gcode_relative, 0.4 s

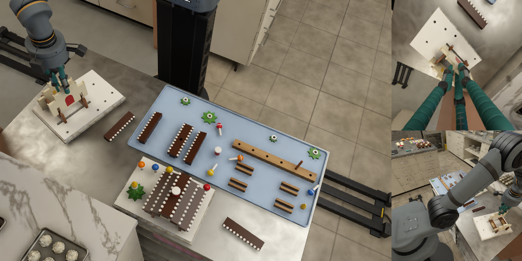R 614 -98 160, 0 0 -100, 29 96 0, 14. Base. Camera 1063 495 1008, -50 -15 -85, -42 90 8

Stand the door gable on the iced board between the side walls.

G91 G1 X-0.3 Y0.4 Z-17.9 A0.0 B0.0 C0.0 S8.7
